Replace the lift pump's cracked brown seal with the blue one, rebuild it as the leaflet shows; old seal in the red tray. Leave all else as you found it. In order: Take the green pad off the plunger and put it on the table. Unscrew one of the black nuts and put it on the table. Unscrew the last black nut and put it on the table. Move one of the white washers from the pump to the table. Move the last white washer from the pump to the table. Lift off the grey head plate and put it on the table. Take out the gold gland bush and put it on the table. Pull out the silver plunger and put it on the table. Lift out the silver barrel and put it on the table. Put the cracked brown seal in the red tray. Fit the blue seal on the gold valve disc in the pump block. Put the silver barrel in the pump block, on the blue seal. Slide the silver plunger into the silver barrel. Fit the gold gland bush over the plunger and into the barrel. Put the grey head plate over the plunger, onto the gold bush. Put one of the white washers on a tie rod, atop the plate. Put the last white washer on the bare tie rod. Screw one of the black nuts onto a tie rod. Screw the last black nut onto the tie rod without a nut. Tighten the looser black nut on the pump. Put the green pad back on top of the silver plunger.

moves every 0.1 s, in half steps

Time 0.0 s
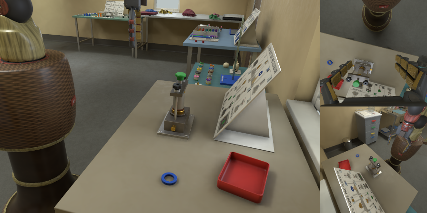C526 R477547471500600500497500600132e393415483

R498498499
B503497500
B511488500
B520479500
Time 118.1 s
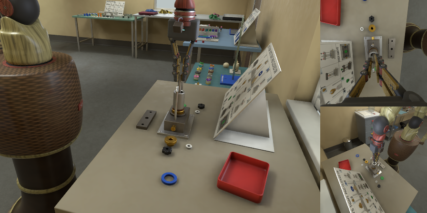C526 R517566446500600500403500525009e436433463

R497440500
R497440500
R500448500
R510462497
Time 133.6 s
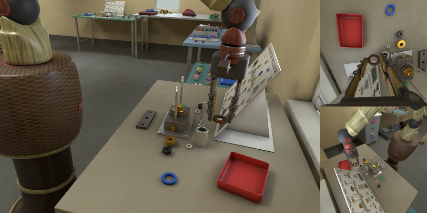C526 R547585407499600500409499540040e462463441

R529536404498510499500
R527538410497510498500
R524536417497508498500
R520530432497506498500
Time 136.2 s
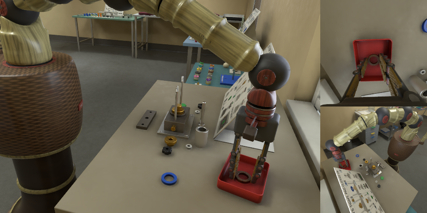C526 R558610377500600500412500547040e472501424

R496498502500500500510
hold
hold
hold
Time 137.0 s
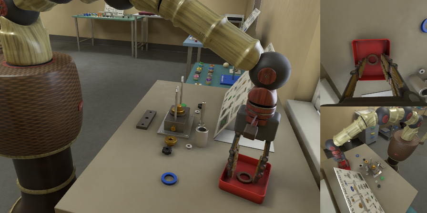C526 R558608377500600500412500547050e472500424

R496456502
R489462504498498499500
R469462501498496499500
R442460496500494500506
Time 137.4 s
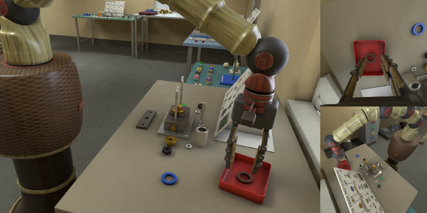C526 R554601377500600499411501546050e469491424

R416468491500490500500
R397482489502486501500
R386498493502484501500
R391506497502484501500
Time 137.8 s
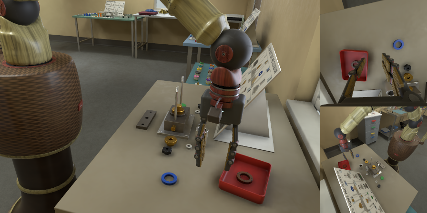C526 R533598375501600500407501537056e459474423

R398514502499484502500
R405516502499486502500
R415516502500488503500
R429516500500492503500
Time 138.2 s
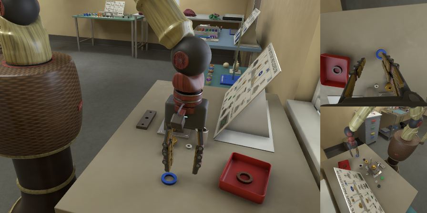C526 R514602374501600500404501527056e450465422

R448514498502494501500
R464508500500496500500
R480502500
hold
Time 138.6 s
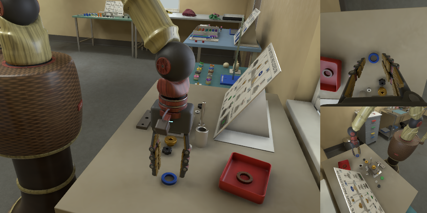C526 R507605374501600500403501525056e447463421

hold
hold
R496508505
R495520506
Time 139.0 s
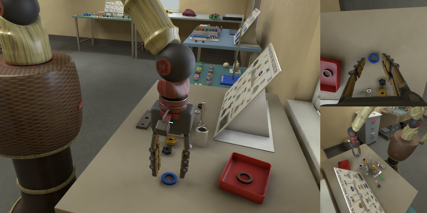C526 R507606374500600500403500525056e447464421

R495520506
R500510503500500500500
R499506502
R498506503
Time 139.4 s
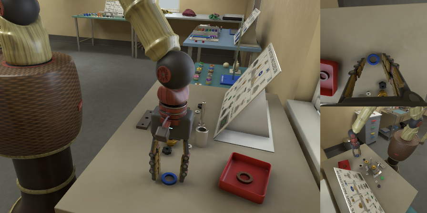C526 R507610375500600500403500525056e448466420

R498506503
R498506503
hold
hold
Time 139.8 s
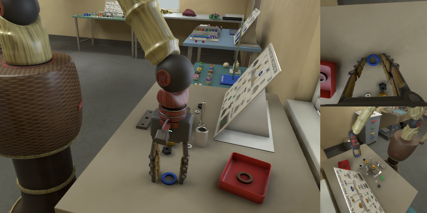C526 R507611375500600500403500525056e448467420

R499496502500500500474
hold
hold
hold
hold
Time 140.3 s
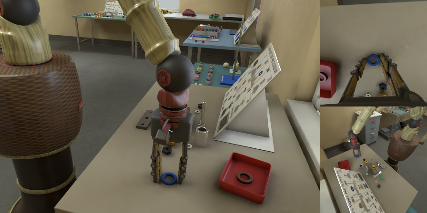C526 R507611375500600500403500525044e449467420

hold
hold
hold
hold
